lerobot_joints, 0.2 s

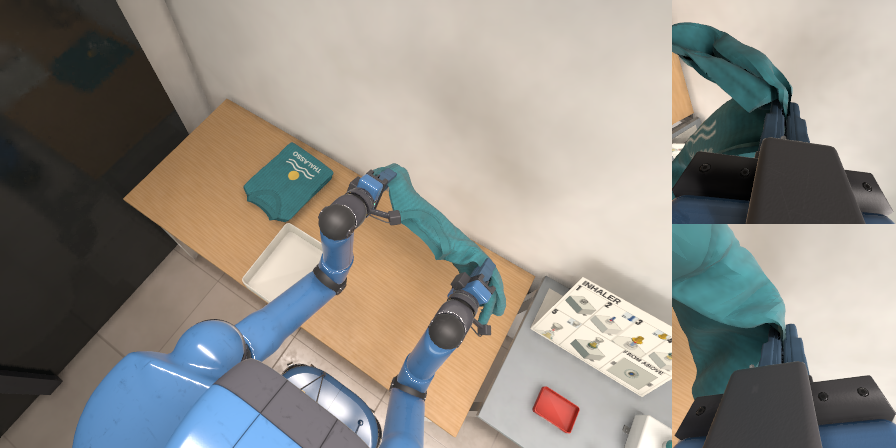R joints -13 30 135 -16 -91 -66, 619 -154 1453, 96 -6 -26, 22 -35 91, 7. L joints -8 56 125 -5 -114 90, 634 157 1565, 92 -5 -39, 39 -2 92, 7. Torso joints 845. Base. Camera 149 -31 2388, 34 24 -91, 57 -82 0
{"right_j1.pos": -13.2, "right_j2.pos": 30.2, "right_j3.pos": 134.8, "right_j4.pos": -16.3, "right_j5.pos": -90.6, "right_j6.pos": -66.3, "right_grip.pos": 7, "left_j1.pos": -8.0, "left_j2.pos": 55.6, "left_j3.pos": 125.3, "left_j4.pos": -5.2, "left_j5.pos": -114.0, "left_j6.pos": 90.0, "left_grip.pos": 7, "t1.pos": 844.9, "forward.pos": 0.0, "left.pos": 0.0, "turn_left.pos": 0.0}

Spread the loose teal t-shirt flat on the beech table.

{"right_j1.pos": -10.8, "right_j2.pos": 37.9, "right_j3.pos": 134.5, "right_j4.pos": -12.5, "right_j5.pos": -99.3, "right_j6.pos": -75.7, "right_grip.pos": 6, "left_j1.pos": -7.5, "left_j2.pos": 55.0, "left_j3.pos": 127.0, "left_j4.pos": -5.8, "left_j5.pos": -114.0, "left_j6.pos": 89.8, "left_grip.pos": 6, "t1.pos": 845.0, "forward.pos": 0.0, "left.pos": -0.1, "turn_left.pos": 0.0}
